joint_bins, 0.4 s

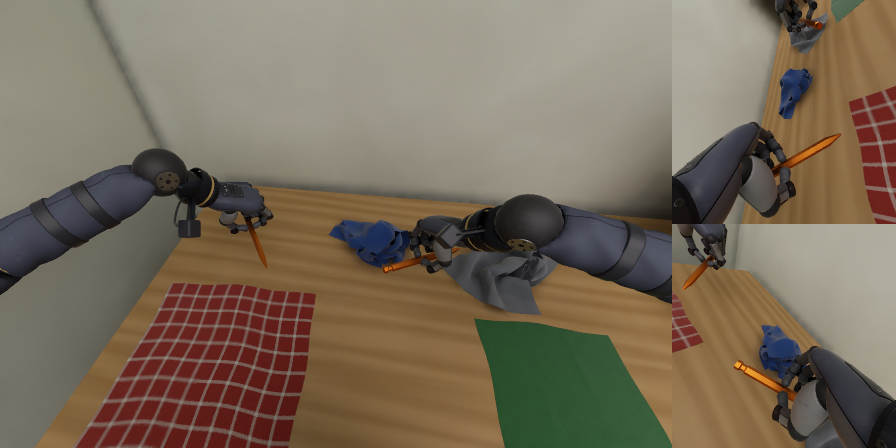R joints 71 64 -75 128 61 -61 52, 465 -166 119, -6 16 -99, 94 33 0, 1, tips 18 34 106, 19 56 108, 7 44 67, -10 42 60, -21 40 54. L joints 69 55 -68 105 81 -59 -22, 555 187 120, 19 8 -98, -42 91 0, 1, tips 18 -34 106, 18 -57 108, 6 -43 68, -10 -41 60, -21 -40 55. Torso joints 644. Base. Head 0 45. Camera 131 1 558, 71 0 -71, 0 -100 0

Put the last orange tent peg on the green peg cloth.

128 128 128 128 128 128 128 0 128 128 128 128 128 128 128 128 128 128 128 128 128 128 128 128 128 128 128 128 128 128 1 128 128 128 128 128 128 128 128 128 128 128 128 128 128 128 128 128 128 97 128 128
